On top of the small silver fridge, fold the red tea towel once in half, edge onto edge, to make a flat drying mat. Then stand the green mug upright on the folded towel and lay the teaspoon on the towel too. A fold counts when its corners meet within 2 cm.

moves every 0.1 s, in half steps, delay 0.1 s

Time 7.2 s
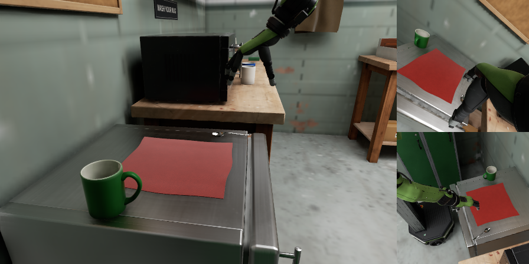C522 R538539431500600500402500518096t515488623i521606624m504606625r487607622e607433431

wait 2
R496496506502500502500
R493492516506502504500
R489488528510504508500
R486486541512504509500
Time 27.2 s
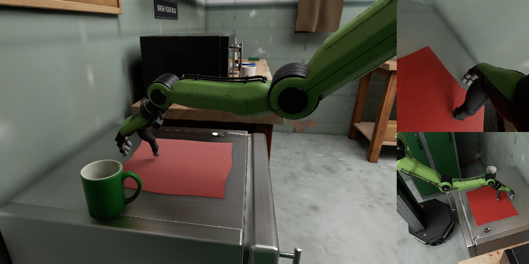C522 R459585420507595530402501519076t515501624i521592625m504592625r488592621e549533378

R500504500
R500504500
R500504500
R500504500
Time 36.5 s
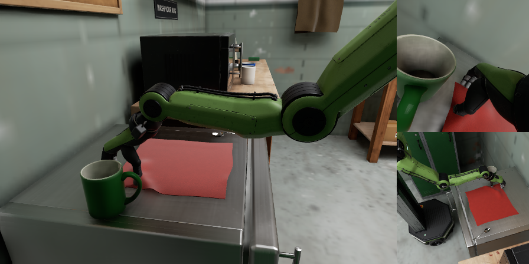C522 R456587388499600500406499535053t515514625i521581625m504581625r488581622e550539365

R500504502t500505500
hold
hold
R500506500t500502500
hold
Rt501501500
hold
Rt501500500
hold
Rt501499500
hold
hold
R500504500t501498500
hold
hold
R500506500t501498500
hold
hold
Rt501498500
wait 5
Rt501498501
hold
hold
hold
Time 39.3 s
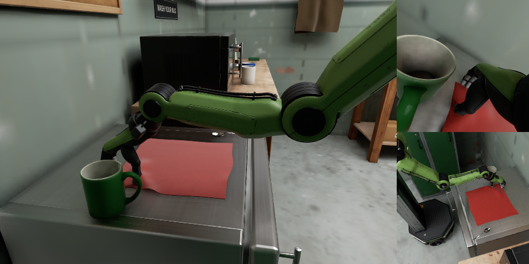C522 R455587388499600500406499535054t515512625i521581625m504581625r488581622e550539365

hold
Rt502497500
R502506500
hold
hold
hold
Rt500499500
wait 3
Rt500499500
Rt500500499
hold
hold
Rt500500501
R500506502
Rt499501501
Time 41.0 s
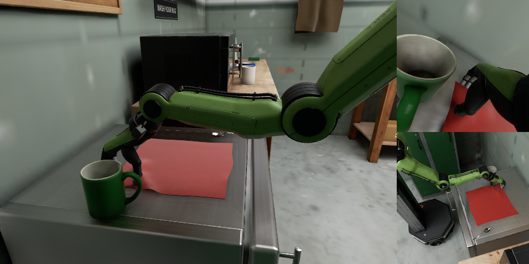C522 R455587388499600500406499535055t516512624i521581625m504581625r488581622e551540365

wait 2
R502506500
Rt499502500
hold
R500506502
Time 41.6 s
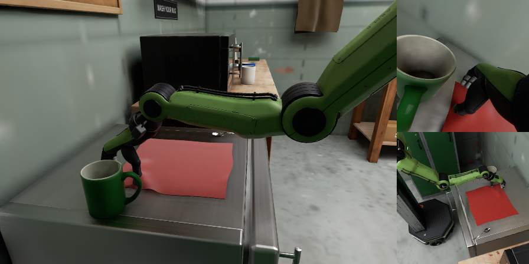C522 R456587388499600500406499535054t515513624i521581625m504581625r488581622e551540365

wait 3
R500508502500500498500
hold
R500508502500500498500
hold
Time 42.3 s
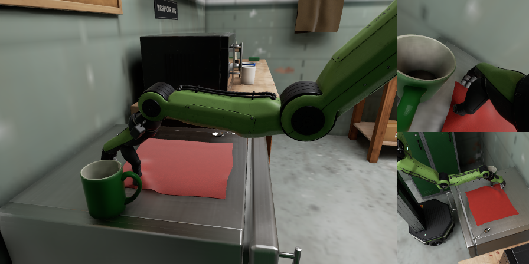C522 R456587388500600499406500535054t515513624i521581625m504581625r488581622e550539365

hold
Rt498501500
R500508500i499499500
hold
hold
hold
Rm500499500
hold
hold
hold
hold
Rt499502500
Rm499500501
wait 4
R502500500500500500500t500501500
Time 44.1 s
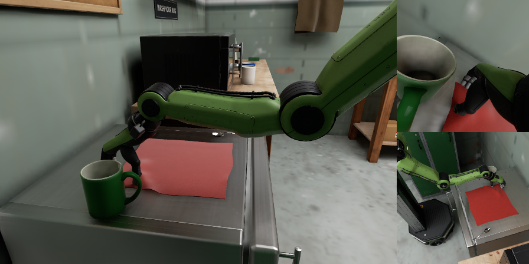C522 R455587388500600499406500535053t514513624i521580625m504580626r488581622e550539365

R504494500m500501500
R502492498500500502500
R500492496t501500500
Rt501499500
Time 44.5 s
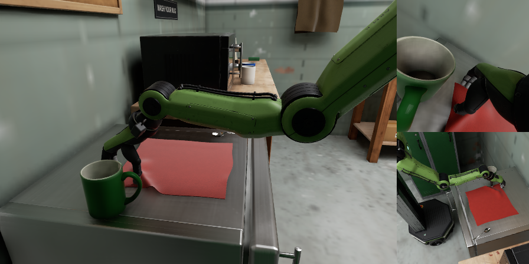C522 R456587388500600500406500535052t514514624i521580625m504581626r488581622e551540365

R500500500
hold
hold
hold
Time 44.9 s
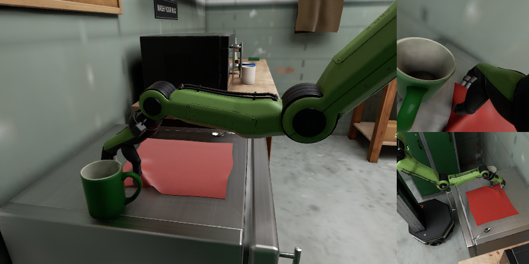C522 R456586388500600500406500535053t515513624i521580625m504581626r488581622e551540365

hold
Rt500495500i500505500m500505500r500505500
R498498500t500490500i500510500m500509500r500510500
R498496498
Rt500495500
